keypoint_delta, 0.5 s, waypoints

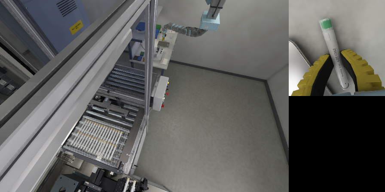R 378 1373 2221, 0 100 0, 43 0 90, 16. Base. Camera 1379, 0 84 54, 100 0 0

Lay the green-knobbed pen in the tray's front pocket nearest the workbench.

R504420504501500504497500495
